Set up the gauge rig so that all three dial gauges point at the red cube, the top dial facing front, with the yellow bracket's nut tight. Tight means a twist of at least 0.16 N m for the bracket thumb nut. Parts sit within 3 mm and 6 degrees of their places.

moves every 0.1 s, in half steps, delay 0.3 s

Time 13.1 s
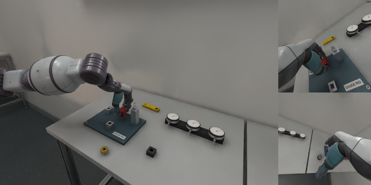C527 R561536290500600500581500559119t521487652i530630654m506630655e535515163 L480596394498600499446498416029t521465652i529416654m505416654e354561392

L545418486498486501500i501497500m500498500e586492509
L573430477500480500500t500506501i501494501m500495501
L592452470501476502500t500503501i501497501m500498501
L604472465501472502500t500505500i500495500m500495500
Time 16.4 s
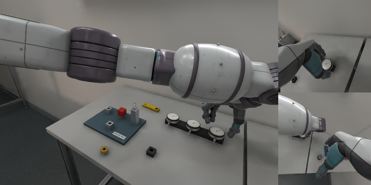C527 R561535290500600500581500559119t521487652i530630654m506630655e535515163 L576592364500600500537500407069t521487653i530397655m506397655e473522339

L500506500t500491500i500508500m500508500
Lt500489500i500510500m500510500
Lt500490500i500510500m500511500
Lt500496499i500503499m500501499
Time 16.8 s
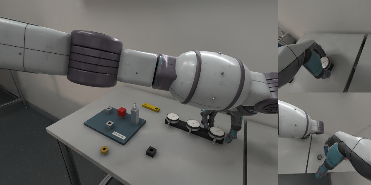C527 R561536290500600500581500559119t521487652i530630654m506630655e535515163 L577599364500600500538500407065t521485653i530400655m506399655e474523337

Lt501485497i499508498m500503498
L502498499t502473493i499515496m500507497
L500488500t502472494i499517497m500509498
L497460499t502470493i500521496m501513497
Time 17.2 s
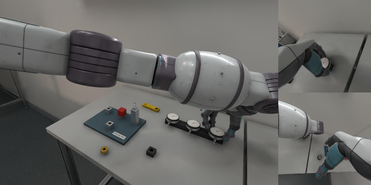C527 R561535290500600500581500559119t521487652i530630654m506630655e535515163 L576599364500600500538500407050t521478653i530408655m506407655e474523337

L494436502500504500500m501513497
L482428505500516500500e468466589
L467436507500526500500e451464614
L454456510498534501500e439476614
